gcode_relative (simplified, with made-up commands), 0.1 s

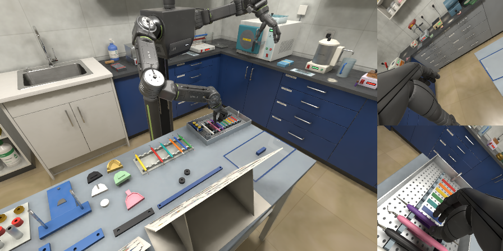R 449 -86 46, -6 -13 -99, 35 93 -14, 14, tips 13 25 104, 20 52 105, 5 51 105, -8 35 49, -18 34 45. L 540 181 439, 0 0 -100, -100 0 0, 81, tips 13 10 103, 18 -89 104, 3 -90 105, -11 -90 102, -24 -88 86. Base. Camera 828 -864 647, -48 64 -60, 80 60 0

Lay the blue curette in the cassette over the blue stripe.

T1 G91 G1 X-4.8 Y-19.2 Z5.5 A0.9 B-0.4 C0.2 S13.8
T1 M100 (ring) 0.0 0.0 1.5
T1 M100 (little) 0.0 -0.2 1.3
T2 G91 G1 X0.1 Y0.3 Z-0.1
